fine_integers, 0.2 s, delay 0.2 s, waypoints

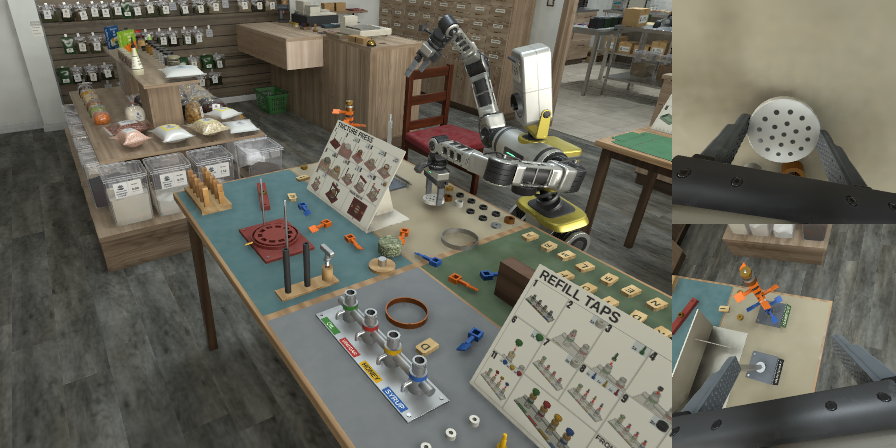R 368 -348 434, 37 -44 -82, -77 -64 0, 110. L 400 -34 34, 0 -1 -100, -2 -100 1, 79. Base. Camera 1209 1438 817, -25 -84 -48, -96 28 0
36755,-34838,43400,25138,-11839,7942,11000,40041,-3410,3350,31363,-258,52,7872,0,0,0

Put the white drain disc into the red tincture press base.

36686,-34904,43447,25207,-11746,7950,11000,39275,2500,8995,31426,-208,76,6872,-13,3,2
